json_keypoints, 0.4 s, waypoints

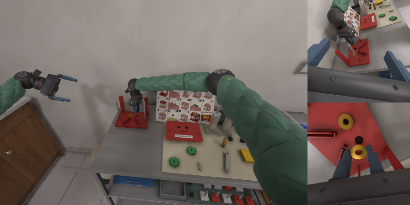R 917 -45 947, 0 0 -100, 80 -60 0, 31. L 850 301 1199, -11 -94 -31, -79 28 -55, 110. Base. Camera 154 -14 1567, 79 -16 -59, -20 -98 0
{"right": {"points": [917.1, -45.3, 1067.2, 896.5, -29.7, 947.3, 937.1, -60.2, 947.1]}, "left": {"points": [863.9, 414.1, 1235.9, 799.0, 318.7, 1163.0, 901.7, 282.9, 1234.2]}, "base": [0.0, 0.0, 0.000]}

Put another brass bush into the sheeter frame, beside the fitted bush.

{"right": {"points": [916.2, -44.9, 1064.5, 907.8, -38.5, 944.6, 924.1, -50.7, 944.5]}, "left": {"points": [863.6, 414.2, 1236.1, 798.7, 318.9, 1163.1, 901.4, 283.1, 1234.4]}, "base": [-0.1, 0.0, 0.000]}
